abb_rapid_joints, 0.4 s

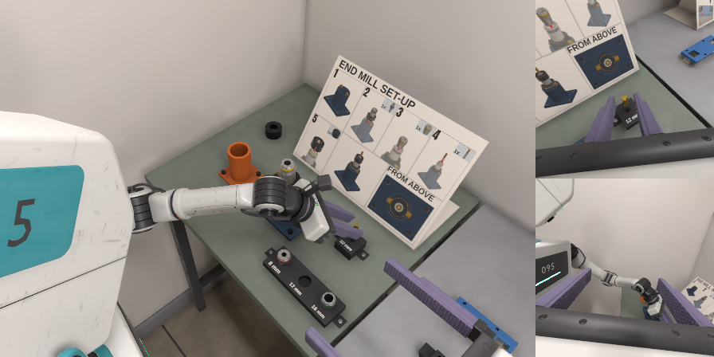R joints 46 39 -7 109 -52 79 -32, 383 -98 417, -10 99 -7, 100 10 -1, 128. L joints 44 31 -43 100 -147 68 26, 640 133 88, 69 -25 -68, -34 -94 0, 36. Torso joints 389. Camera 169 -229 918, 36 54 -76, 82 -57 -1
T_ROB_R: MoveAbsJ [46.4,38.6,-7.2,109.4,-51.6,79.0,-32.4], vmax, fine, tool0;
T_ROB_R: g_MoveTo 128.0;
T_ROB_L: MoveAbsJ [44.0,30.8,-43.0,99.8,-147.3,67.8,26.0], vmax, fine, tool0;
T_ROB_L: g_MoveTo 36.1;
Set_torso [388.7];

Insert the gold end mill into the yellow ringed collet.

T_ROB_L: MoveAbsJ [43.2,28.8,-44.3,94.9,-149.6,63.2,24.9], vmax, fine, tool0;
